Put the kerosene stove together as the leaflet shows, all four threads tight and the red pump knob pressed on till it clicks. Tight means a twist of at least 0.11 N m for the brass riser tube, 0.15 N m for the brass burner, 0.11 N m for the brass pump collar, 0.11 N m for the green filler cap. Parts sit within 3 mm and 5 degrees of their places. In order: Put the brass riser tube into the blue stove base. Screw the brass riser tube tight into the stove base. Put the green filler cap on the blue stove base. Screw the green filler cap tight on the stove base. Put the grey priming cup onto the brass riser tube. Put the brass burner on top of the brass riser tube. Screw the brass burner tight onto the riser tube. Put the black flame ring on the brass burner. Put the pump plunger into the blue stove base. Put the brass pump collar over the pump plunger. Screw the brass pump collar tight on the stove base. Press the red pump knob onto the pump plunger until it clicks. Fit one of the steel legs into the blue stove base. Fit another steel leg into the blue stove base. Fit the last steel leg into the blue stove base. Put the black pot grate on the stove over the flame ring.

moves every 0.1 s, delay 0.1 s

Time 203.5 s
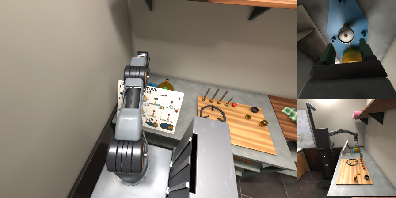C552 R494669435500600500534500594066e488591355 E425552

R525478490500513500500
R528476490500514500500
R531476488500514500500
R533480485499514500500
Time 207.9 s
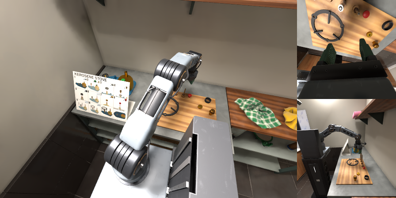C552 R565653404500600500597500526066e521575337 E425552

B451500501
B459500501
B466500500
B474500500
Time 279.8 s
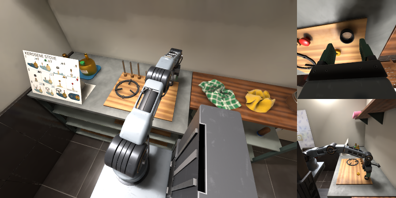C552 R544661426500600500597500477066e512592350 E425552

hold
hold
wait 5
R500503501
R500506501
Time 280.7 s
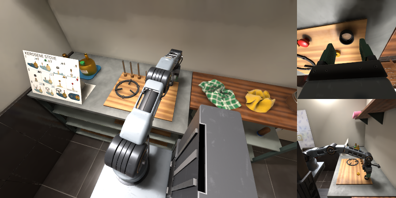C552 R544662426500600500597500477066e512593350 E425552

R499509500
R499510500
R499511500
R500512500
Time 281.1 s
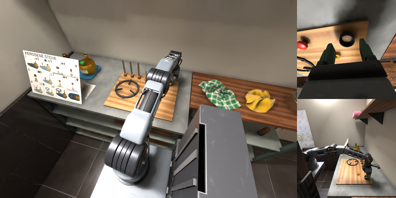C552 R544666426500600500597500477066e512595350 E425552

R501512500
R501512499
R500510500
R500509500
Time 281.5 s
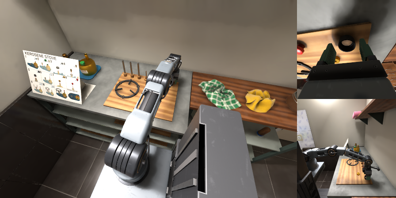C552 R544671426500600500597500477066e513598351 E425552

R500506500
R501503500
hold
hold
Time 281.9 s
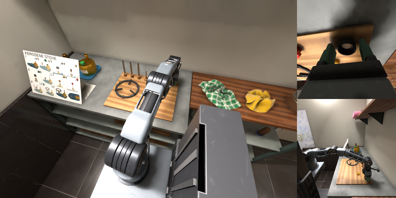C552 R544674426500600500597500477066e513600351 E425552

hold
R500500500500500500497
hold
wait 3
R500500500500500500497
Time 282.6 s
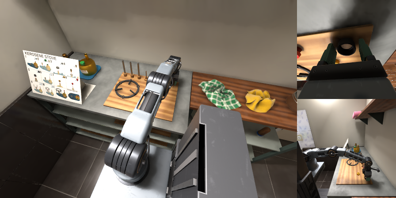C552 R544674426500600500597500477063e513600351 E425552

hold
R500500500500500500497
hold
R499500500500500500497
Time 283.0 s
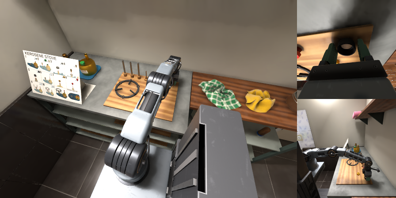C552 R544674426500600500597500477057e513600351 E425552

hold
R500500500500500500497
hold
R500500500500500500497
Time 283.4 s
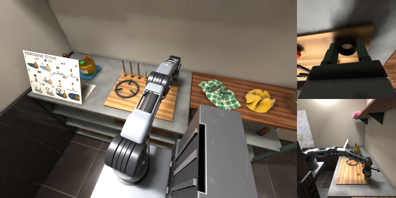C552 R544674426500600500597500477051e513600351 E425552

hold
R500500500500500500497
hold
R500500499500500500497
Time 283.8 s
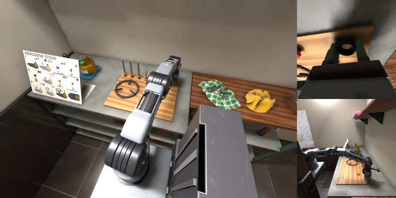C552 R544674426500600500597500477046e513600351 E425552

hold
R500500500
hold
hold
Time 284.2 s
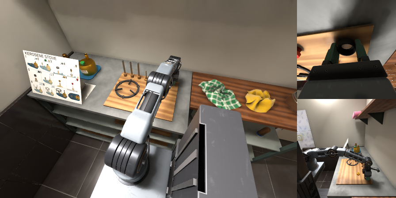C552 R544674426500600500597500477046e513600351 E425552

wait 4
R500498500
R500493500e500493500
R500485500e500485500
R500478500e500479500
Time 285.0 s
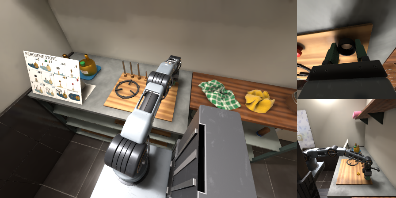C552 R544674426500600500597500477046e513599351 E425552

R500475500e500476499
R500473500e500475499
R500475500e500477500
R500477500e500478500
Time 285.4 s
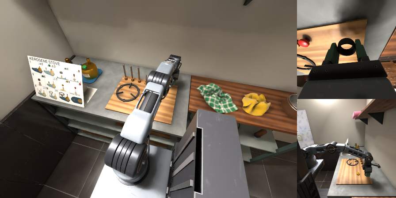C552 R544672426500600500597500477046e513598351 E425552

R500479500e500479500
R500479500e500478500
R500478500e500478500
R500481500e500479500
